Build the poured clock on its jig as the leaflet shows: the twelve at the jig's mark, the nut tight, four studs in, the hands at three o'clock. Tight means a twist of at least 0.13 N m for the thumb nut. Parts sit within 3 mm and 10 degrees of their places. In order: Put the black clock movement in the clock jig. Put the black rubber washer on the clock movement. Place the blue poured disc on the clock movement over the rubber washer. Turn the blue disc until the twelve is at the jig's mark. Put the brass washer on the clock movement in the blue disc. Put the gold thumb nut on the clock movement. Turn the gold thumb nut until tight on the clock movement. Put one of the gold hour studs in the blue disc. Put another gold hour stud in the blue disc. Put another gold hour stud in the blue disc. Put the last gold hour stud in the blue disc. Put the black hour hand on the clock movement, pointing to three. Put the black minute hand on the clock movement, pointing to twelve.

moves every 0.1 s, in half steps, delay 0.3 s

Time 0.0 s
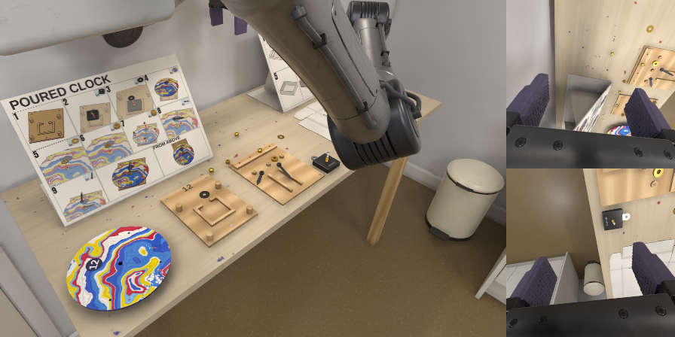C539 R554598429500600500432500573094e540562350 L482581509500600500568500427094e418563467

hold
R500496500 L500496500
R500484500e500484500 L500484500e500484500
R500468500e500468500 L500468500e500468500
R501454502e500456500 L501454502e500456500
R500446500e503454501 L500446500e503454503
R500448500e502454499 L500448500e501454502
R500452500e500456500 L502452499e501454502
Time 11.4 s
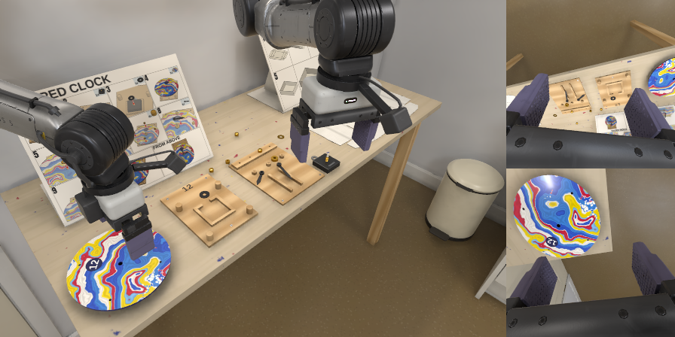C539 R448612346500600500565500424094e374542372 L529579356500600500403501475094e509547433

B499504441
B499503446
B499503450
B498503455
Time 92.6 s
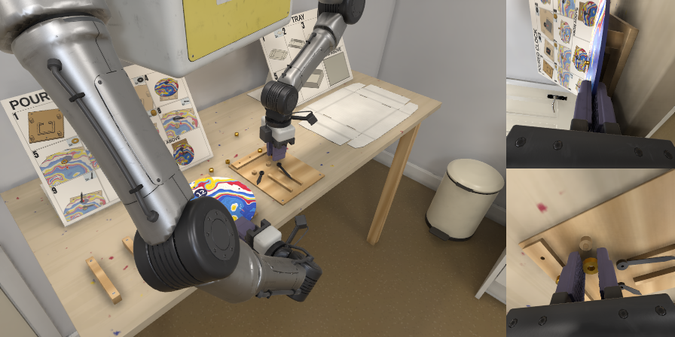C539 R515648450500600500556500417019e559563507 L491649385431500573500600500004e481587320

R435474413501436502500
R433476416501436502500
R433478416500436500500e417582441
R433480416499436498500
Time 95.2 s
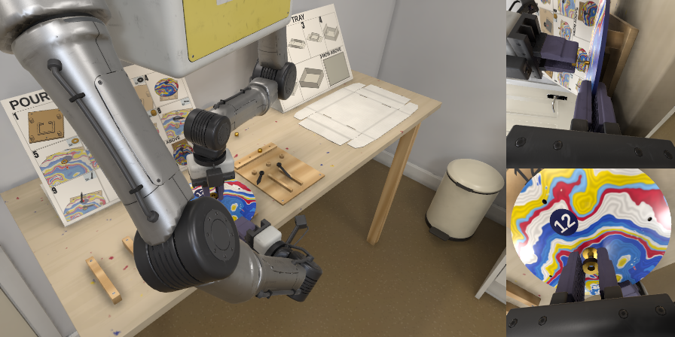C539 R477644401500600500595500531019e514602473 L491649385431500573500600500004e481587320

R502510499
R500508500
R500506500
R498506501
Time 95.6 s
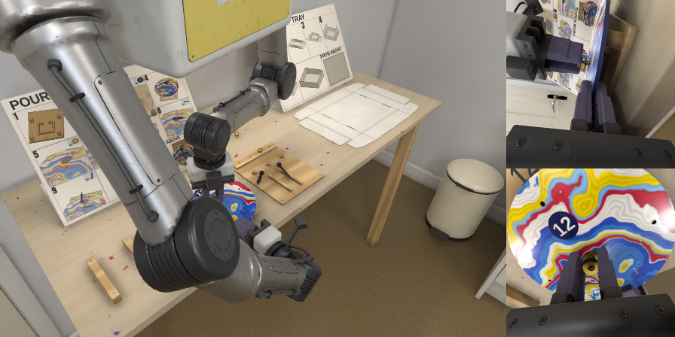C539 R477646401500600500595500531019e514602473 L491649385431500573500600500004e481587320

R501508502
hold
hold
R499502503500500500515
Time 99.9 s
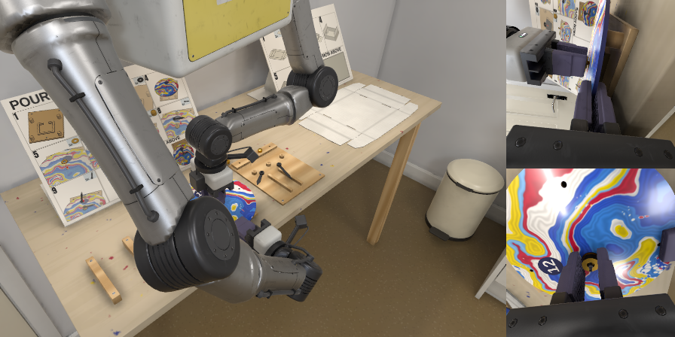C539 R478647400500600500546500411019e542596450 L491649385431500573500600500004e481587320

R498500501500616500500
R498500501500616500500e531456410
R498500501500616500500
R498500501500616500500
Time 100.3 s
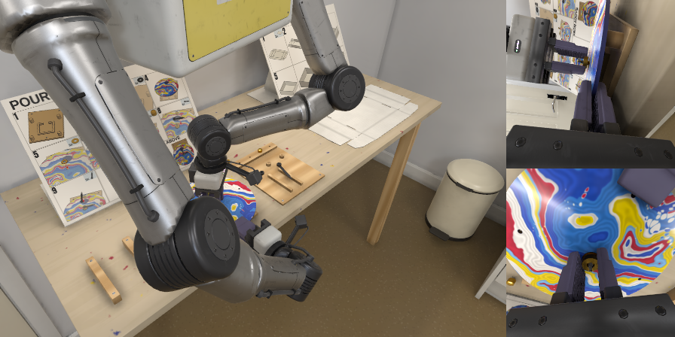C539 R478647399500600500466500406019e551589433 L491649385431500573500600500004e481587320

R498500501500616500500e508448406
R498500501500616500500
R498500501502616499500e493448415
R500500500502614499500e490464444
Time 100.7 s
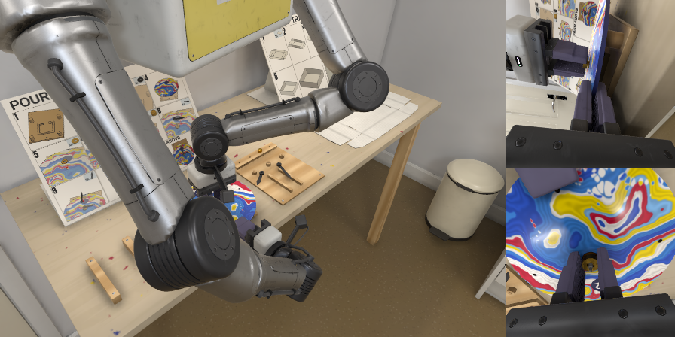C539 R478647399500600500408500461019e555579413 L491649385431500573500600500004e481587320

R500500500500614500500e494482472
R500500500500616500500e497490486
R500500500500618500500e495488481
R500500500500610500500e496488482
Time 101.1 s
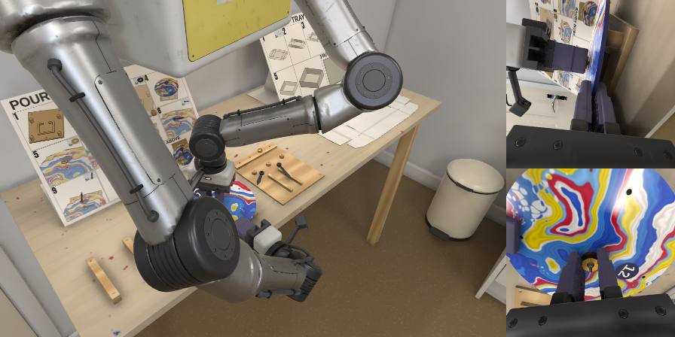C539 R478647399500600501409500540019e554571401 L491649385431500573500600500004e481587320

R500500500500570500500e497494491
hold
R500500500500504500500
hold
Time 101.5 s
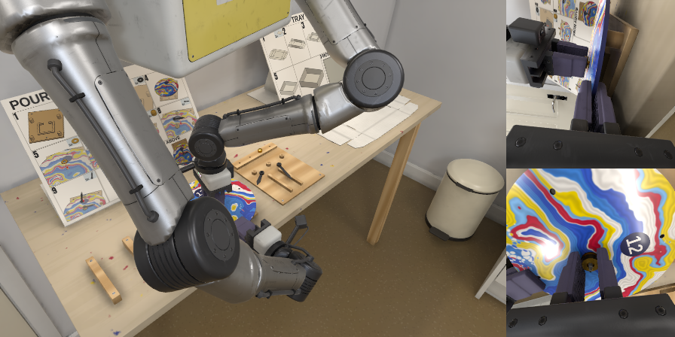C539 R477647399501600500464500593019e553569398 L491649385431500573500600500004e481587320

R500500500500500500514
R500500500500500500510
hold
hold
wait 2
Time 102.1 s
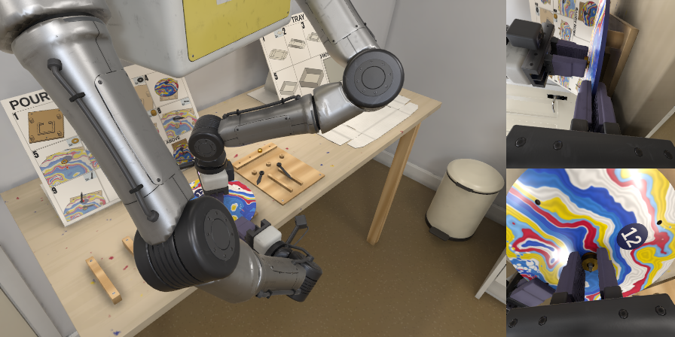C539 R477647399501600500469500595021e553569398 L491649385431500573500600500004e481587320

R501500502500492500500
R500500500500454500500
R498500501500414500500e514548574
R498500501500390500500
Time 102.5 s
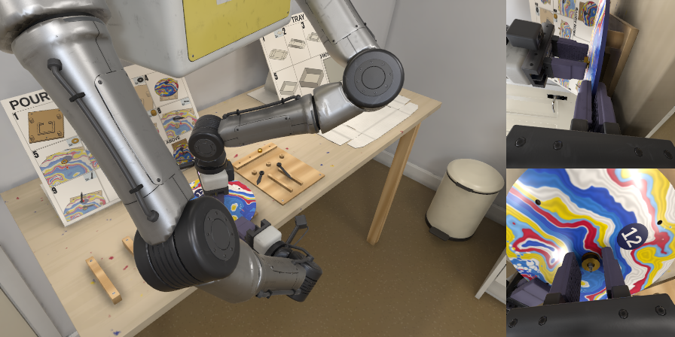C539 R478647399501600500467500594029e553569398 L491649385431500573500600500004e481587320

R501500502500386500500e504560599
R500500500498386501500
R498502501500386500500e484554597
R498500501500386500500
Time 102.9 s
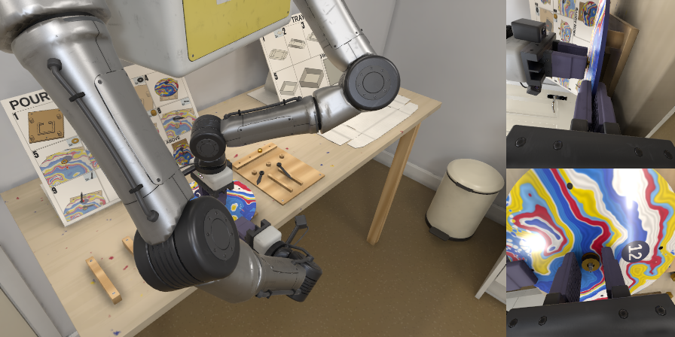C539 R478647399500600501420500560029e555579415 L491649385431500573500600500004e481587320

R500500500499384498500
R502500499499384498500e462544590
R500502500500384500500
R499502503498386501500
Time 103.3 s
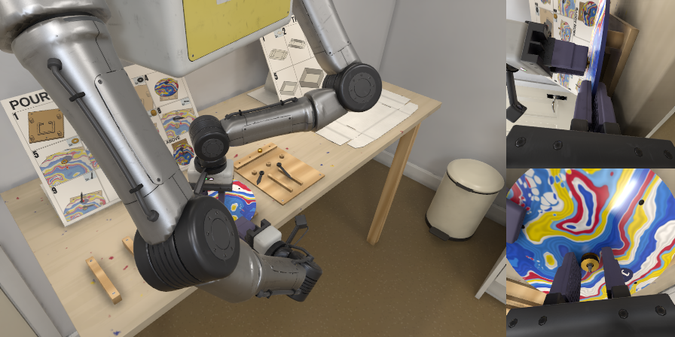C539 R478647399500600501401500483029e551589433 L491649385431500573500600500004e481587320

R498500501497386499500e445530577
R500500500499386498500
R500500500500386500500
R500500500500386500500e432520565
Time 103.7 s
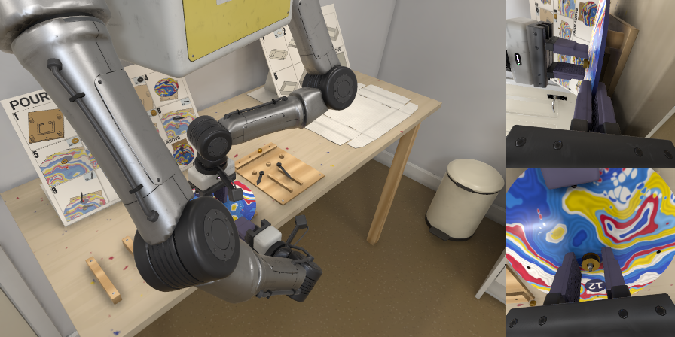C539 R478647399499600500454500411029e541597451 L491649385431500573500600500004e480587320

R498500501500386500500
R498500501499386498500
R500500500499386498500e419510553
R499500498500386500500
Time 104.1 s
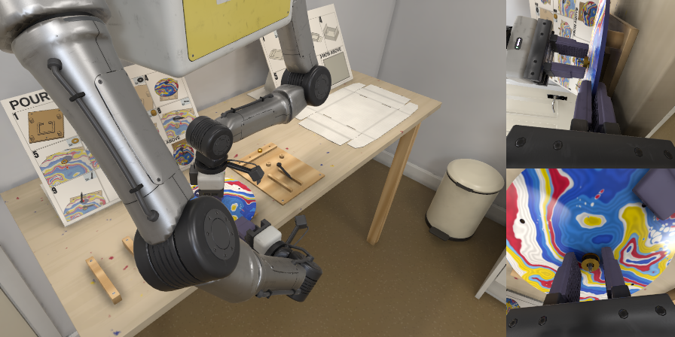C539 R478647400499600500533501405029e528601464 L491649385431500573500600500004e481587320

R500500500500386500500
R500500500499384498500
R498500501499386498500e404494535
R497500499500386500500
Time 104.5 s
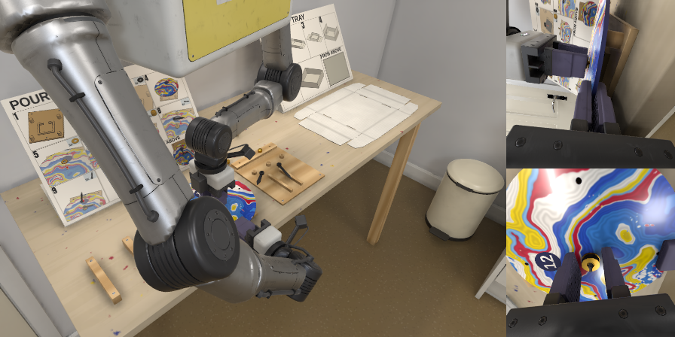C539 R478647399499600500586501450029e511602474 L491649385431500573500600500004e481587320

R498500501500394500500
R500500500499430498500
R500500500499472498500
hold
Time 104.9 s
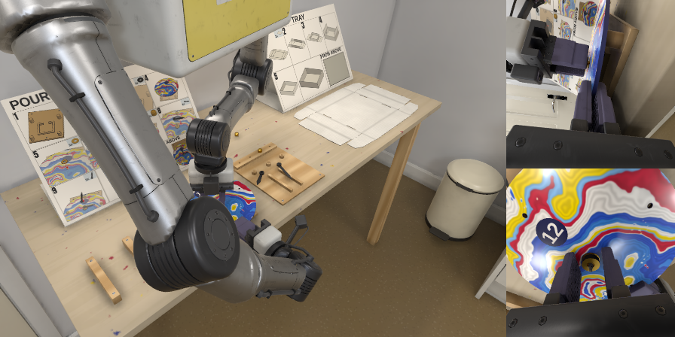C539 R478648400499600500596501528029e492600480 L491649385431500573500600500004e481587320

R502500499500500500471
hold
hold
hold
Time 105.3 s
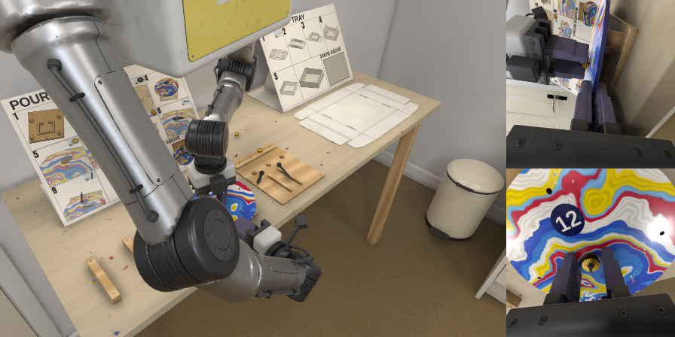C539 R478648400500600500588500548029e489600480 L491649385431500573500600500004e480587320

hold
hold
hold
hold
R498498501500546500500
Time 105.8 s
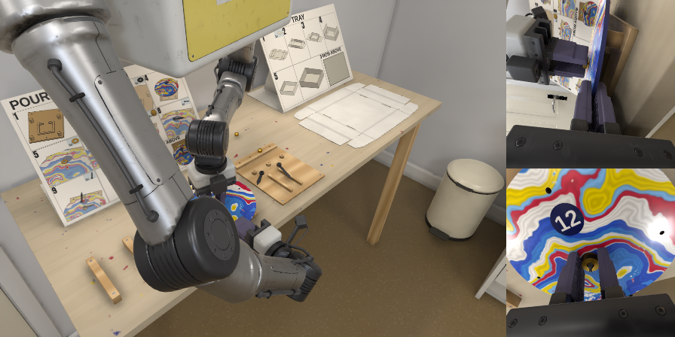C539 R478648400500600500588500548020e489600480 L491649385431500573500600500004e481587320

R498498501500592500500
R500500500500614500500
R500500500500616500500e590508472
R499500498500616500500
R497500499500616500500
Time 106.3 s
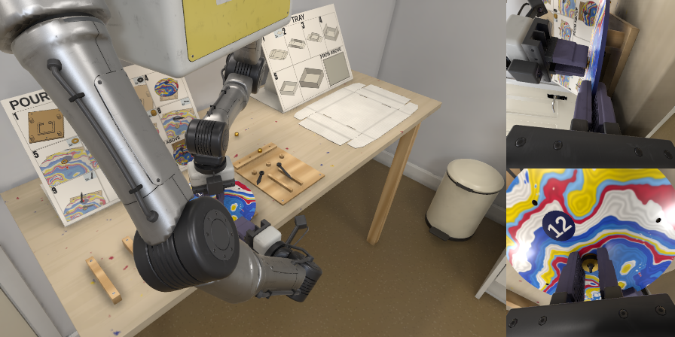C539 R478648400500600500600500499019e502602477 L491649385431500573500600500004e480587320

R498500501500614500500
R498500501501614502500
R498500501501614502500e573490450
R498500501500614500500
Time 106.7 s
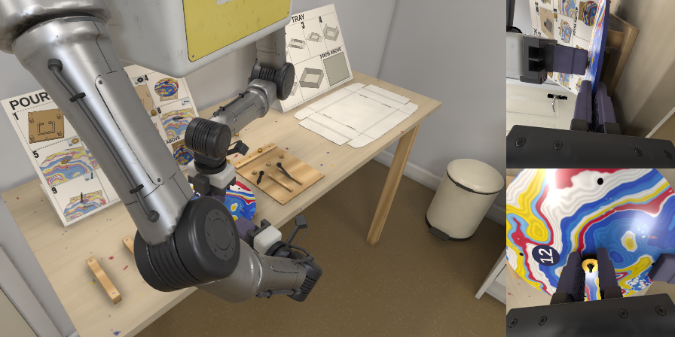C539 R478648400500600500568500427019e520602469 L491649385431500572500600500004e481587320

R498500501500614500500
R498500501500614500500
R498500501500616500500e560476431
R498500501500614500500
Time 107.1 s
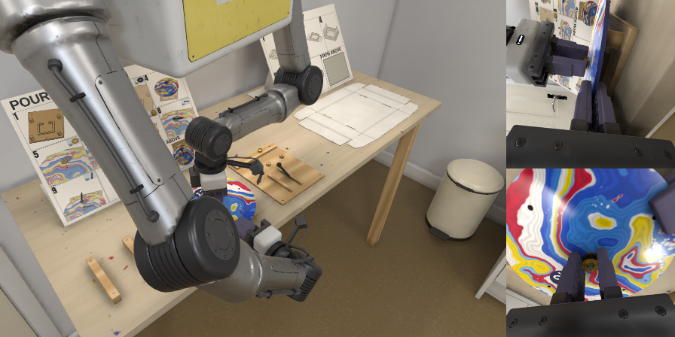C539 R478648399500600500504500400019e535599458 L491649385431500572500600500004e481587320

R498500501501616502500
R498500501501616502500e545464420
R498500501500614500500
R498500501500614500500
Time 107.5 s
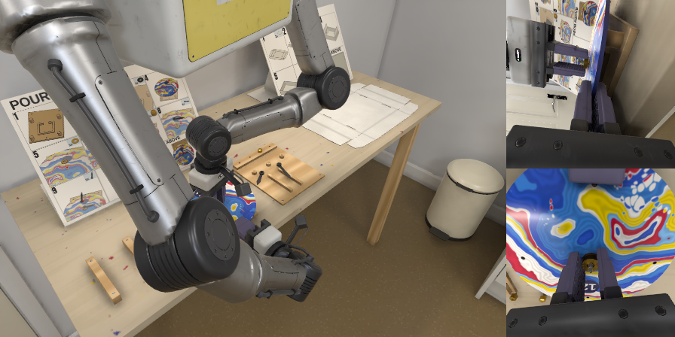C539 R478648399500600500423500436019e547593442 L491649385431500573500600500004e481587320

R498500501500614500500e525454410
R499500503500614500500
R499500503500614500500e510450409
R499500503502616499500
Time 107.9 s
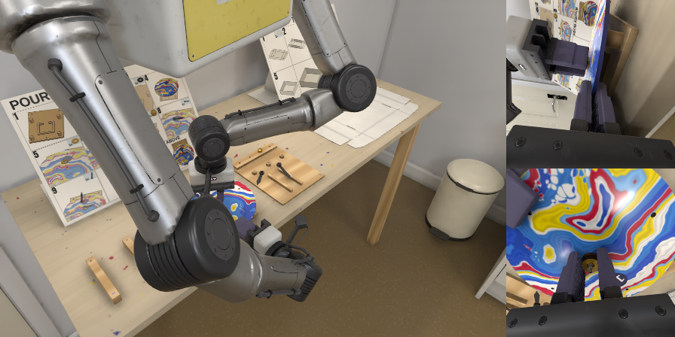C539 R478648399500600500400500502019e554585424 L491649385431500573500600500004e481587320

R501500502500614500500e494444407
R501500502500608500500
R501500502500570500500
hold
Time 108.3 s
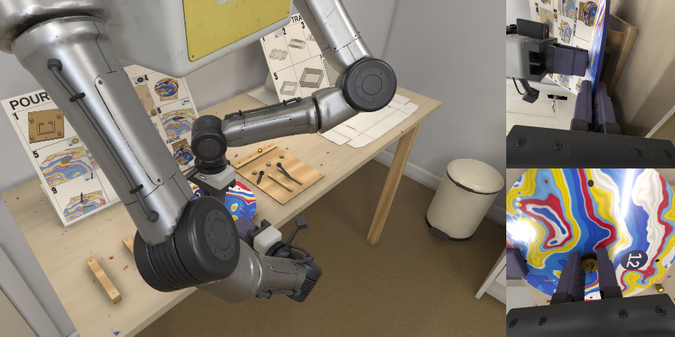C539 R477648399500600500433500574019e554574405 L491649385431500573500600500004e481587320

hold
hold
R500500500502500499515
R500500500502500499510e500504506
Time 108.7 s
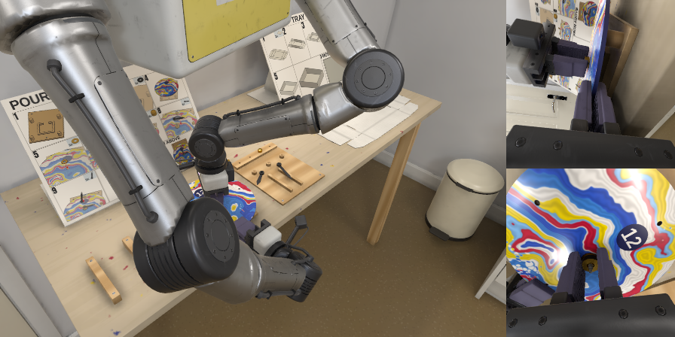C539 R477648399500600500469500595019e553568397 L491649385431500573500600500004e481587320

Re501504508
hold
hold
hold
R500500500500474500500
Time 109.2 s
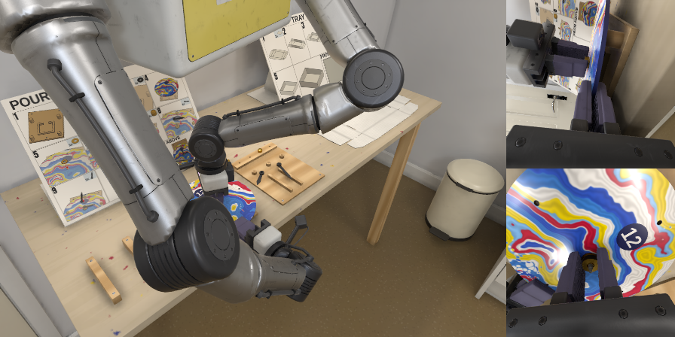C539 R477648399500600500469500595023e553569398 L491649385431500573500600500004e481587320

R500500500500432500500
R501500502500398500500e514556584
R501500502499386498500
R501500502499384498500e498560601
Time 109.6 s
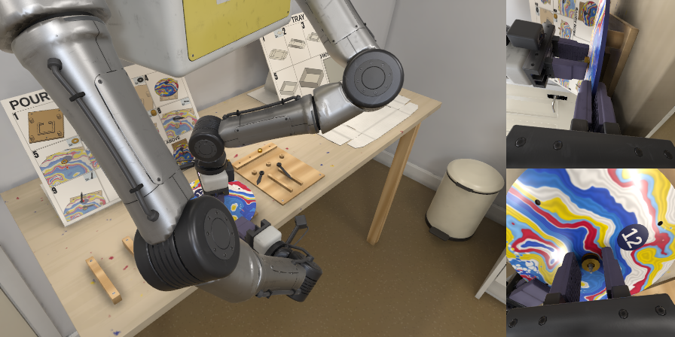C539 R477648399500600500457500590029e554572403 L491649385431500573500600500004e480587320

R497498499497386499500
R498500501498386501500e480552597
R500502500498386501500
R500502500500386500500e467544591
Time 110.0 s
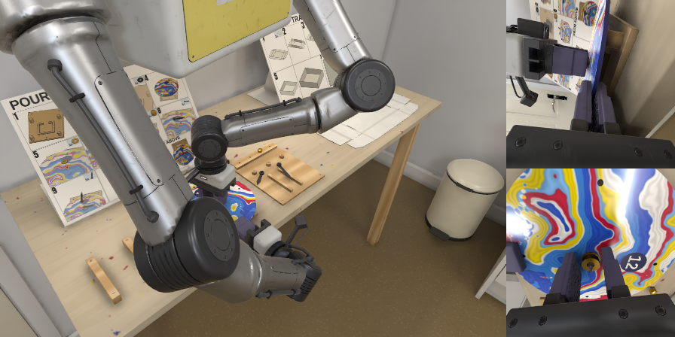C539 R478648399500600501403500523029e554583422 L491649385431500573500600500004e481587320

R500502500499386498500
R498500501500386500500
R500500500500386500500e448534580
R500500500500384500500
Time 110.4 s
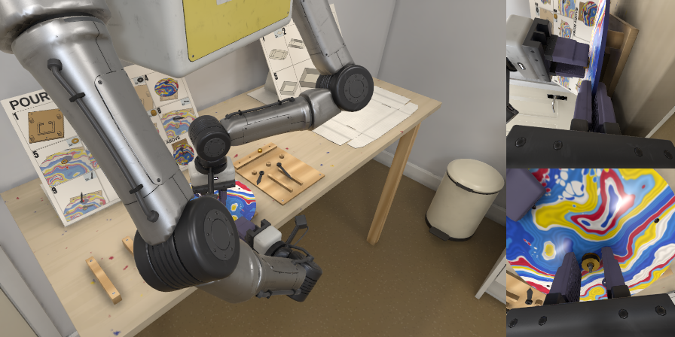C539 R478648399500600501411500454029e548593440 L491649385431500573500600500004e481587320

R498502501499386498500
R499500498499386498500e433520567
R500500500499386498500
R500498500500386500500
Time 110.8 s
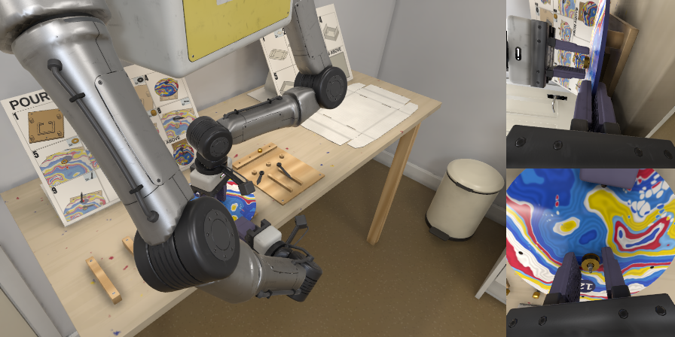C539 R478648399499600501473501404029e537599456 L491649385431500573500600500004e481587320

R500500500499386498500
R500500500499386498500e417508551
R498500501500386500500
R498500501498386501500
